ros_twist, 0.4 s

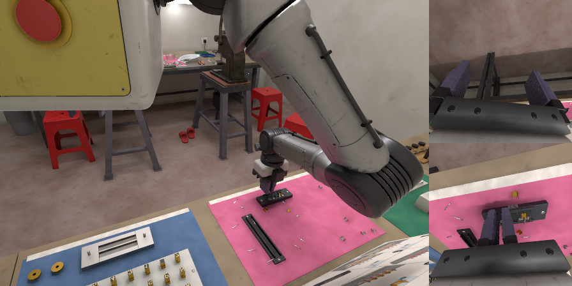R 237 -437 43, 0 0 -100, 32 -95 0, 9. L 537 187 182, 0 0 -100, 0 -100 0, 94. Base. Camera -339 -189 554, 86 -11 -51, -10 -99 3

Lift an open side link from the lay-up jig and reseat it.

right_twist: {linear: {x: -0.005, y: 0.041, z: -0.011}, angular: {x: 0.00, y: 0.00, z: 0.00}}
right_gripper: {position: 0.006}
left_twist: {linear: {x: 0.000, y: 0.000, z: 0.000}, angular: {x: 0.00, y: 0.00, z: 0.00}}
left_gripper: {position: 0.094}
cmd_vel: {linear: {x: 0.000, y: 0.000}, angular: {z: 0.000}}
